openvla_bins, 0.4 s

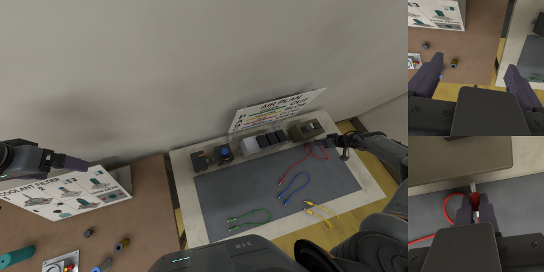R 709 42 844, -8 10 99, 96 -26 10, 14. L -374 89 359, 0 36 93, 98 -17 7, 94. Base. Head -11 69. Camera 857, 0 -36 -93

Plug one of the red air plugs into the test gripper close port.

130 121 131 128 129 127 1 128 128 128 128 128 128 255 128 128 128 128 128
